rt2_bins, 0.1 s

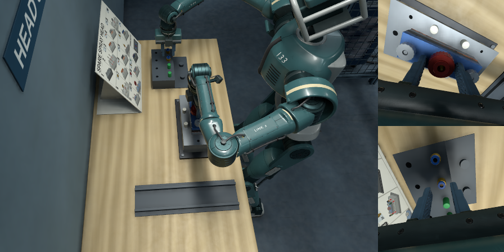R 516 -248 103, 0 0 -100, -99 -11 0, 35. L 387 84 130, 0 0 -100, -30 95 0, 54. Base. Camera 452 875 1179, -3 -56 -83, -100 -2 5

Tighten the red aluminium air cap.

0 128 128 128 128 128 128 174 128 128 128 128 128 152 162 128 128 128
